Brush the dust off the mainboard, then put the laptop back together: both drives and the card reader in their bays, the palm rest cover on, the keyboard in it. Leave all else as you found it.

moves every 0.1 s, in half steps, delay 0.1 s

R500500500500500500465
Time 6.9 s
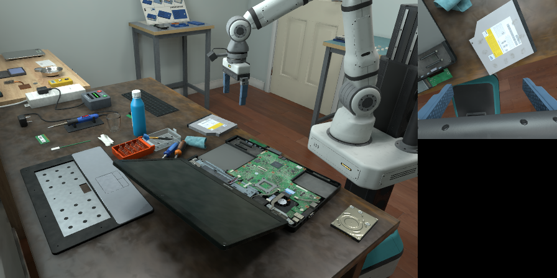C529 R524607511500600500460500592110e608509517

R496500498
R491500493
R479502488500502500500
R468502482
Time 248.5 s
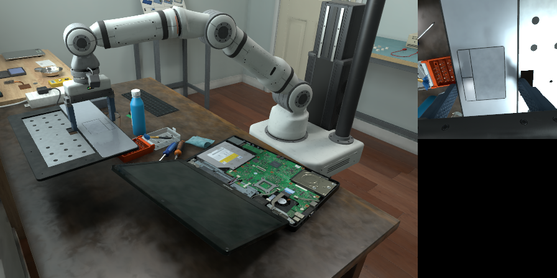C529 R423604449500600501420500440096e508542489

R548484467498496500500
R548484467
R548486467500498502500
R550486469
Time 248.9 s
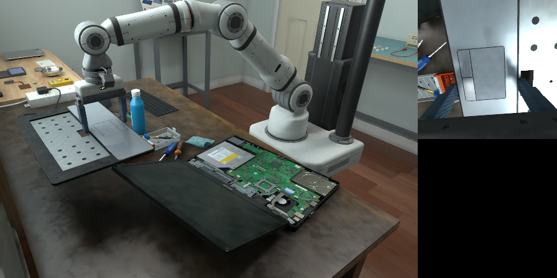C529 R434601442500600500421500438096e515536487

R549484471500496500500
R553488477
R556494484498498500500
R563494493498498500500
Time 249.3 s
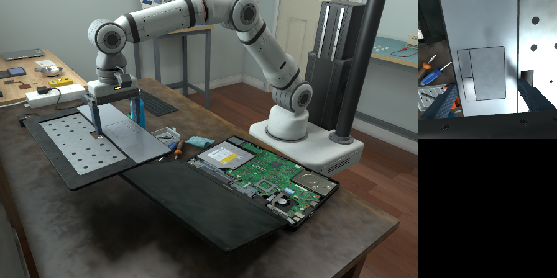C529 R445599436500600500423500436096e523529487

R570494501
R574498506500498500500
R575500510500496500500
R575502510
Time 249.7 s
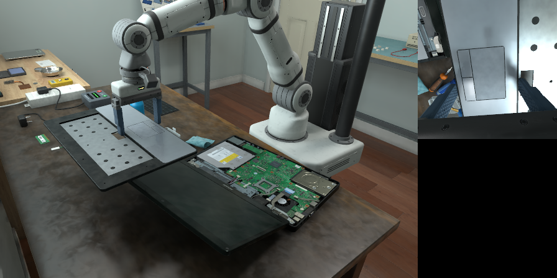C529 R460599436500600500424500435096e535521491

R575500510500498500500
R576502508500498500500
R576502508500498500500
R576502508500496500500
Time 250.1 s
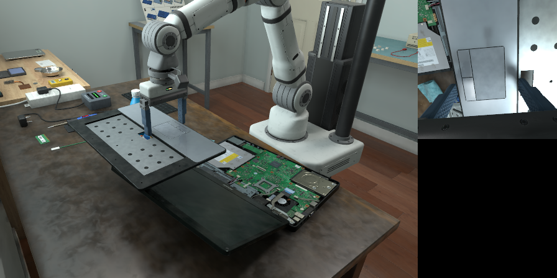C529 R477600438500600500425500434096e546514497

R575502510
R575502510498498500500
R575502510498498500500
R575502510500498500500
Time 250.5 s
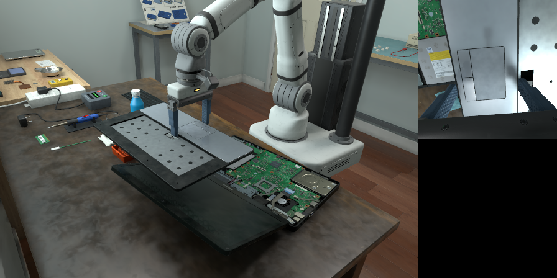C529 R493601440500600500426500432096e557510503

R576502508500498500500
R576502508500496500500
R576502508
R576502508
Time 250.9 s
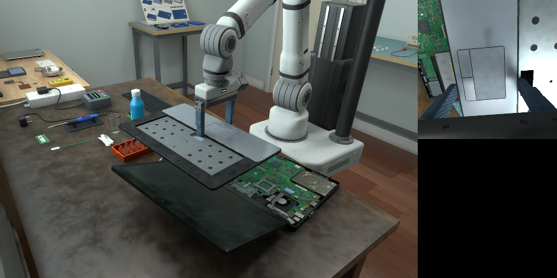C529 R510602442499600500428500431096e566507509

R577500510498498500500
R579500511498496500500
R580502509
R576502506500498498500
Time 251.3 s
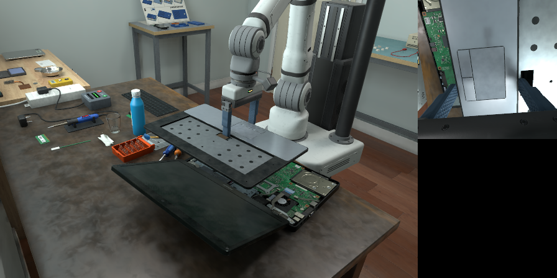C529 R527602445499600500429499430096e574506517

R574502506500498498500
R566506507500498500500
R557510508500498500500
R543516509
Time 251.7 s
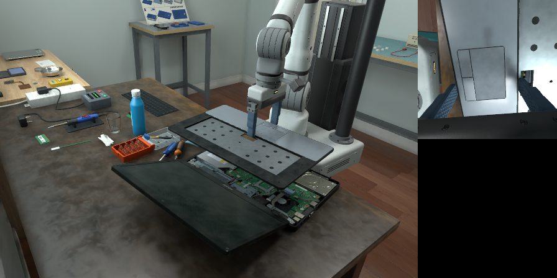C529 R542604446499600500430500429096e577505523

R529524507
R517532506
R511536507
R507538507
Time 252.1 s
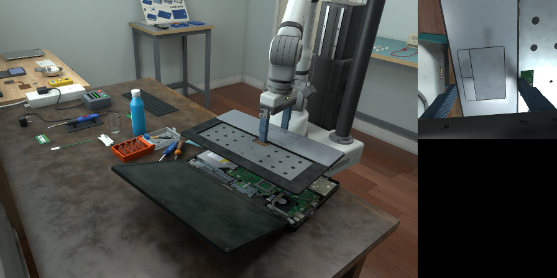C529 R548610448500600500430500428096e577505523

R507538507
R505538507
R506538505
R504534504
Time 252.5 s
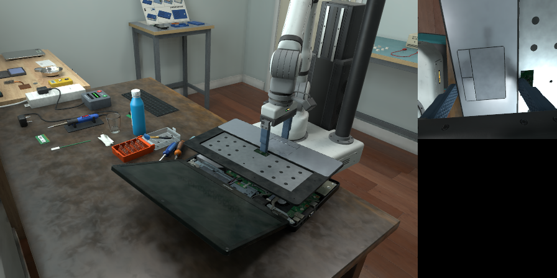C529 R549619449500600500430500428096e576505519

R504528504
R504518504
R504510502
R502504502
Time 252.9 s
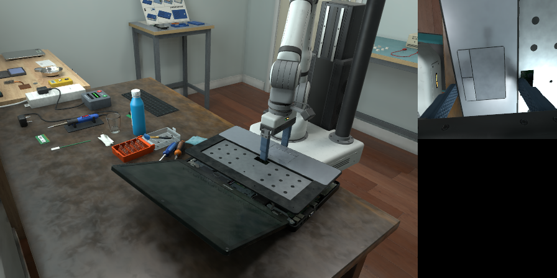C529 R550624450500600500430500428096e575506516

hold
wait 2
R500500500
R498502500
R498504500
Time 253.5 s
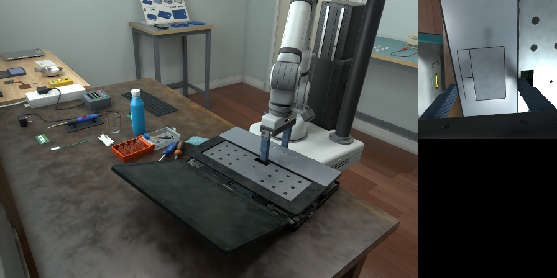C529 R550625450500600500430500428096e575506516

R498506500
R498506500
R498508500
R498508498498498502500
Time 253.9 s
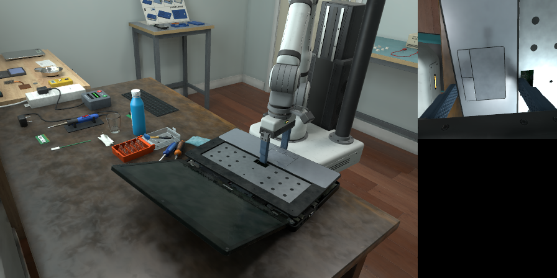C529 R550627450500600500430500428096e574506514

R498510498
R498508500
R498506500500500500500
R498504500
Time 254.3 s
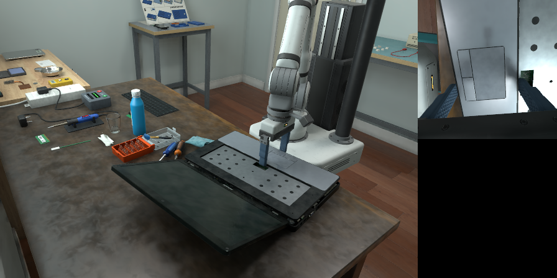C529 R549629450500600500431500428096e573506513

R500496500
R500494498
hold
hold
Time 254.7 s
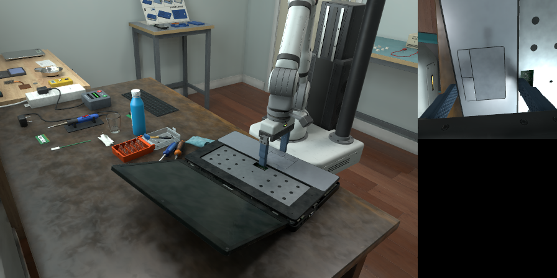C529 R550629450500600500431500428096e573506513

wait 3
R498500500
hold
R500500500
R502502500
hold
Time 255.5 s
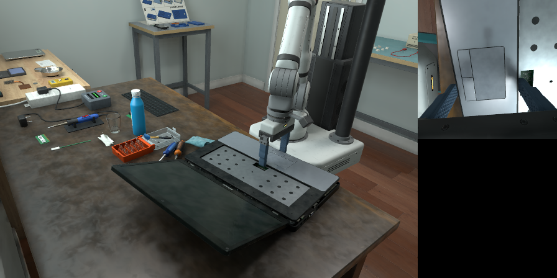C529 R550629450500600500431500428096e573506513

R500502500
R500502500
R500502500
R500502500
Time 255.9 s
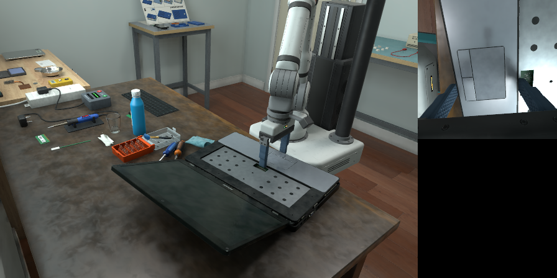C529 R550630450500600500431500428096e573506512

R500502500
R500502500
R502502502
R502504502
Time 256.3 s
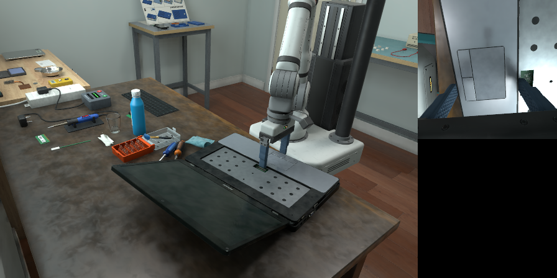C529 R550630450499600499431499428096e573506512

R500504500
R500498500500500500500
hold
hold
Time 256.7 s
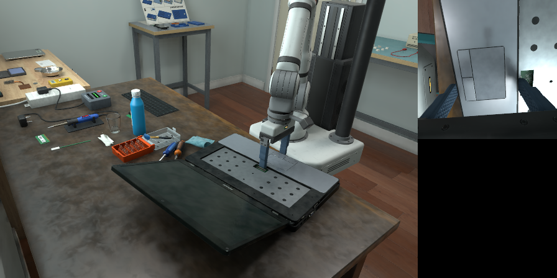C529 R550631450499600499431498428096e573506512

R500500500502500500500
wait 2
R500498502504500498500
R502498502504500496500
hold
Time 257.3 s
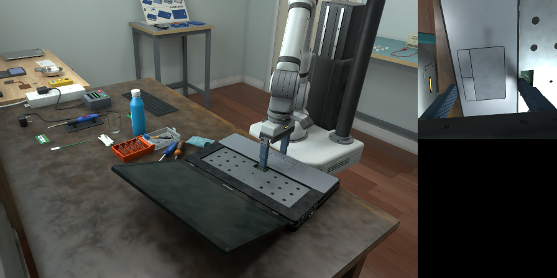C529 R550630450499600499431499428096e573506512

R504502502504500496500
hold
hold
hold
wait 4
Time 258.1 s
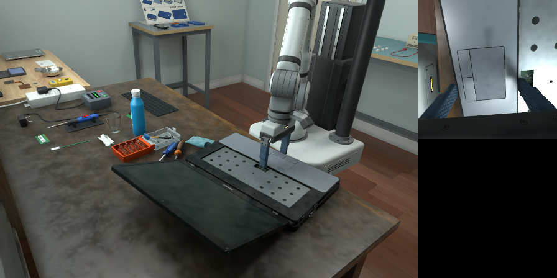C529 R550630450499600499431499428096e573506512

R502500504
hold
R502500502504500496500
hold
R500500502
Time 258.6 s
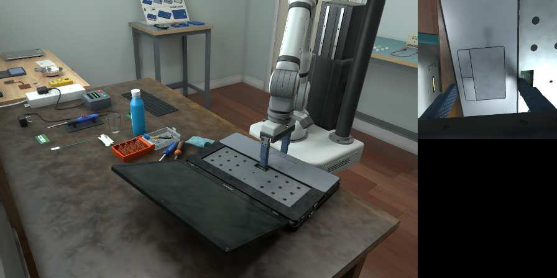C529 R551630451501600500430501428096e573506512

hold
hold
R500502502
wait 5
R500504502
hold
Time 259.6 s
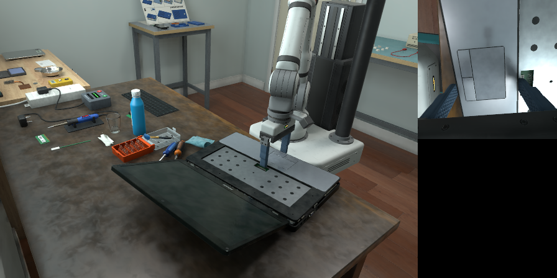C529 R550630451500600500430500428096e573506512

R502504502504500498500
R502504502504500498500
R502504500
R500506500
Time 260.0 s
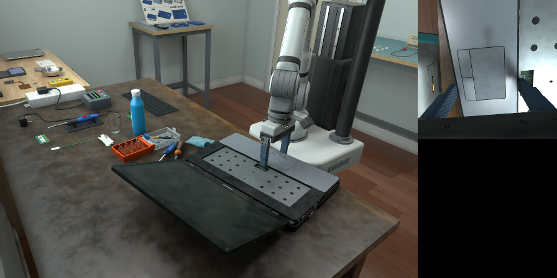C529 R551631451500600500430500428096e573506512

hold
R500506500504500498500
hold
hold
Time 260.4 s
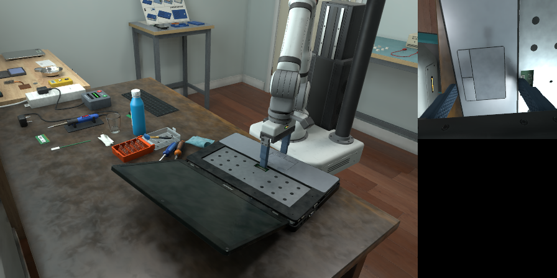C529 R550631451499600500430499428096e573506512

hold
hold
hold
hold
hold
R500506500502500498500
hold
hold
R500504500
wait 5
R498504498
hold
hold
R496504498
hold
R496504496
R500500500500500500500
R502502502
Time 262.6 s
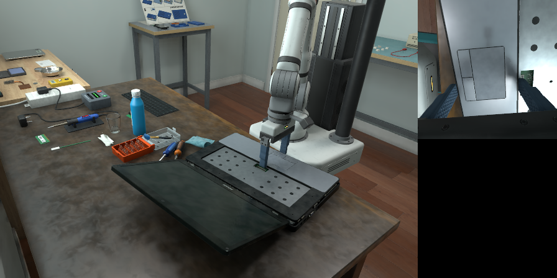C529 R550631450499600500431499428096e573506513

hold
R500502498
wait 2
R500504498502500498500
R500502498
hold
R502500498
R502500498500500500500
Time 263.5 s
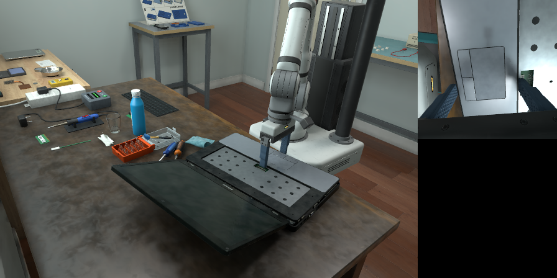C529 R550631451499600500431499428096e573506512

hold
hold
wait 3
R498500498
hold
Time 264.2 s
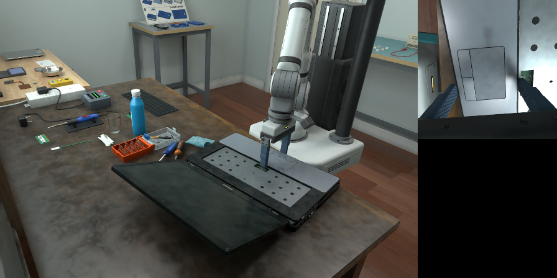C529 R551631451499600500431499428096e573506512

R500498500
hold
R500500500
R500500500
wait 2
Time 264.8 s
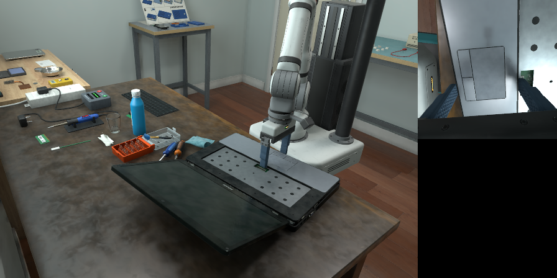C529 R550631451499600500431499428096e573506512

hold
R500500500
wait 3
R498500498
hold
R498500498
hold
R498500498
hold
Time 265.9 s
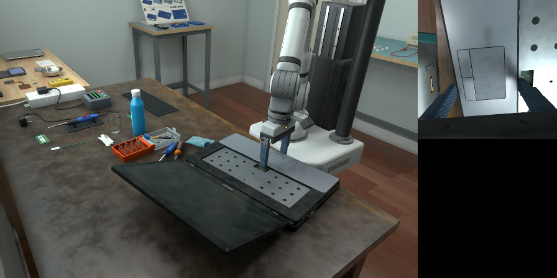C529 R550631450499600500431499428096e573506512

R498500500
R498500500
hold
R496500498
hold
R500500500
hold
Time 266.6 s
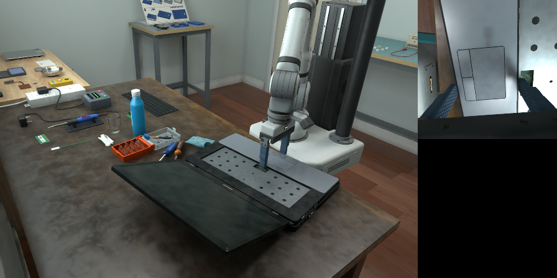C529 R550631450499600500431499428096e573506512

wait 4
R500502500
R500502500502500498500
R500504500
hold
hold
R500506500
R500506500504500496500
hold
R500508502
hold
R502510502505500494500
hold
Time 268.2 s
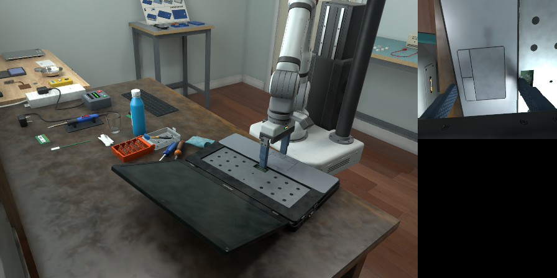C529 R550631450499600500431499428096e573506512

R502512502507500495500
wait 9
R502514502507500493500
hold
R502516502509500493500
hold
R502518502509500491500
hold
hold
R504520504511500491500
hold
R504520504511500489500
hold
R504522504
hold
hold
hold
hold
hold
hold
hold
R504520502511500491500
R502518502
R502518502509500493500
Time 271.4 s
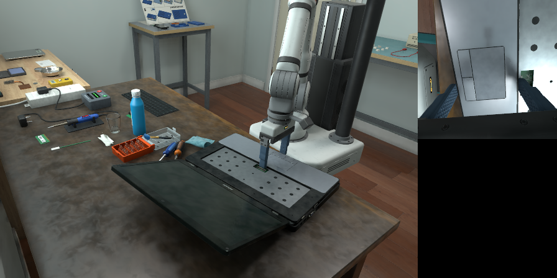C529 R550631450499600500431499428096e573506511

hold
R502516502507500495500
hold
R502514502504500496500
hold
R500512502
R500512502502500498500
hold
R500510500502500500500
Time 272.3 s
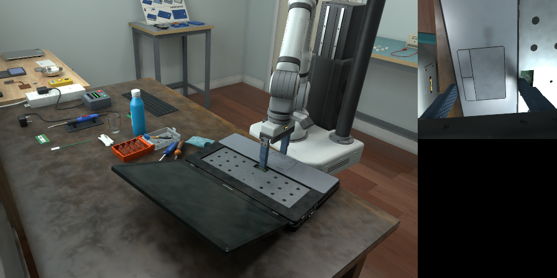C529 R550631450499600500431499428096e573506512

R500510500500500500500
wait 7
R500508500
R500504500
R500502500
R500500500
R500496500500500500500
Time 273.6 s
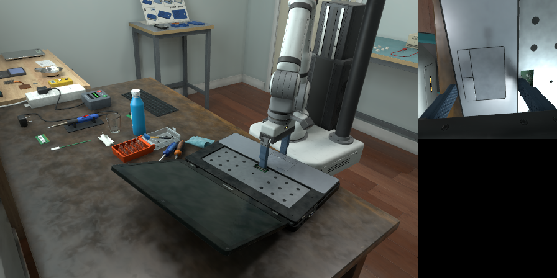C529 R550631450499600499431499428096e573506512

R500494500
R498496500
R498498498
hold
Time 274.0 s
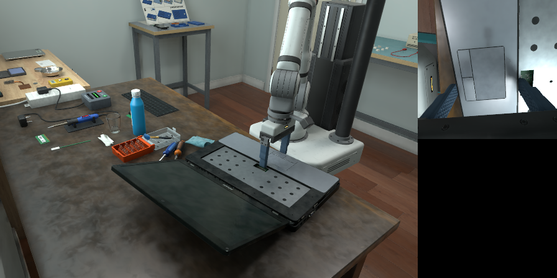C529 R550630450499600500431499428096e573506512

R498500498
R498500498498502502500
R498502498
hold
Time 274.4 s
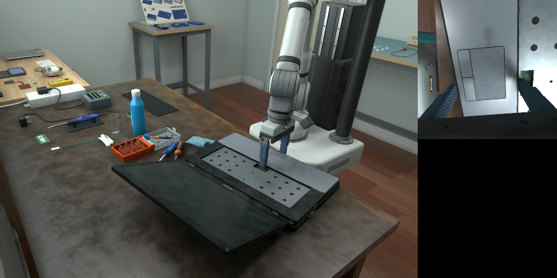C529 R550630450499600500431499428096e573506512

R498502498
R498502500500502500500
hold
hold
hold
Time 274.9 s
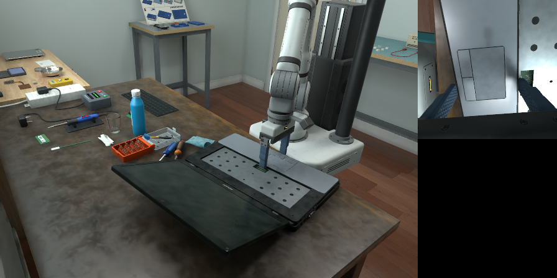C529 R550631450499600499431499428096e573506512

hold
hold
R500502498
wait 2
R500500498
R500498498
hold
R500496498
R500494498
R498494500
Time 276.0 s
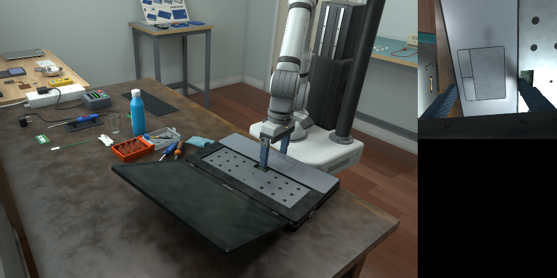C529 R550630450499600500431499428096e573506512

R498496500
hold
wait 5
R498500498
hold
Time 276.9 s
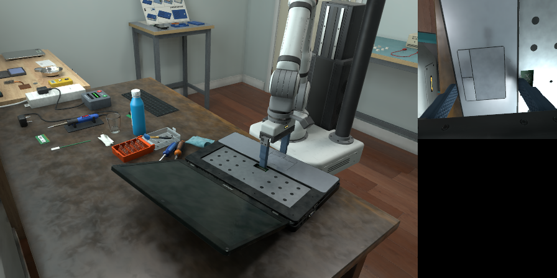C529 R550630450499600500431499428096e573506512

R498502500
R500502500
R500502500
R500502500
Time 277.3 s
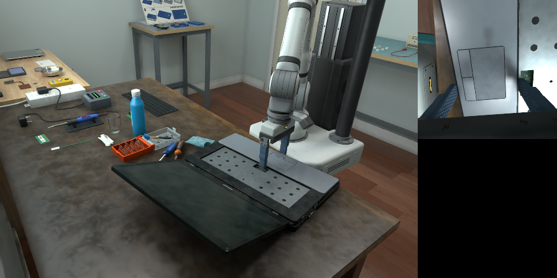C529 R550631450499600499431498428096e573506512

R500502500
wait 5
R500502500
R500504500502500498500
hold
R500506500
hold
R500508502504500496500
hold
R500510500
hold
R502512500507500495500
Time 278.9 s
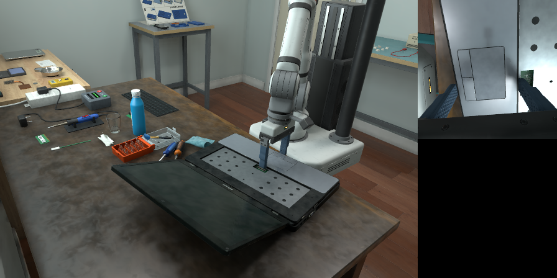C529 R550631450499600499431498428096e573506512

hold
R502514502
R502514502507500493500
R502516500
R502516502509500493500
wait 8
R502518502509500491500
hold
R504520502511500491500
R504522504
R504522504511500489500
R504524504
hold
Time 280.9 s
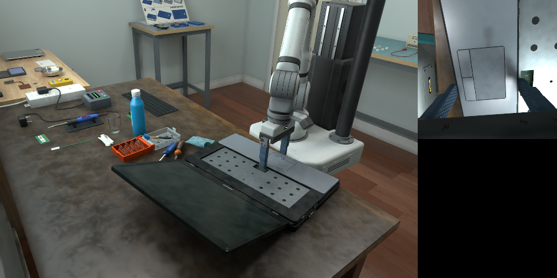C529 R550631450499600499431499428096e573506511

R504526504513500487500
R506526505
R506528505
R506530505515500488500
R506530505516500486500
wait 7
R504528504513500487500
R504526504513500489500
R504522504511500491500
R504520502509500491500
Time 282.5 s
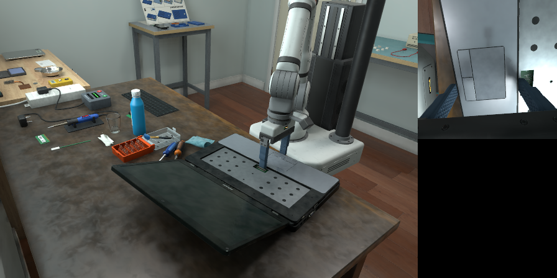C529 R550631450499600499431499428096e573506511

R504516502509500493500
R504514500507500495500
R502510500504500496500
R502508500
R502504500502500498500
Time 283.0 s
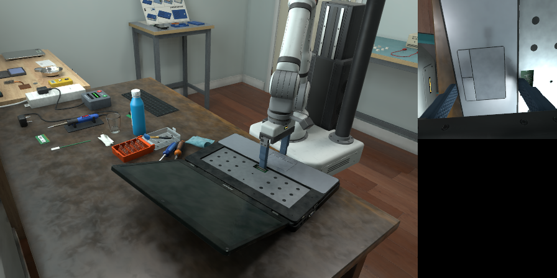C529 R550631450499600499431499428096e573506512

R500502500500500500500
R500500500
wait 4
R500502500500500500514
R500502500500500500508
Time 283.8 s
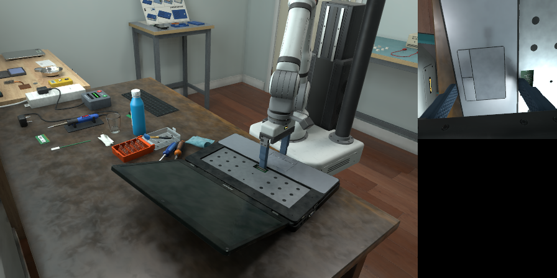C529 R550631450499600499431499428096e573506512

hold
hold
hold
hold
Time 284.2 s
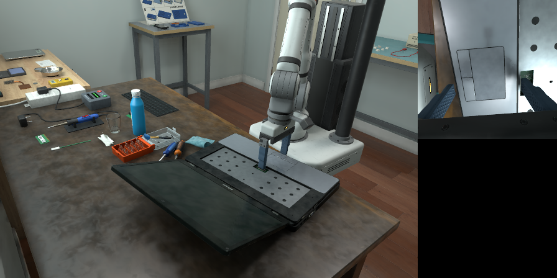C529 R550631450499600499431499428104e573506512

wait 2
R500496500
R500492500
R500486500
R498482500502500498500
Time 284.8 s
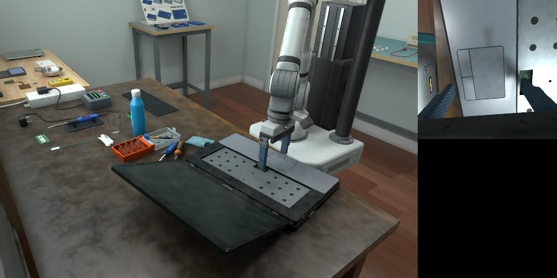C529 R550630450499600499431499428104e574506513

R496478504
R489478505500500498506
R477480512
R464486518
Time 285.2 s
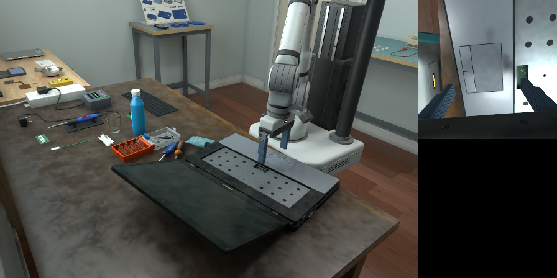C529 R548625450500600500431500428104e574506516

R451494525502500500500
R444498532
R440500534
R440500534500502500500
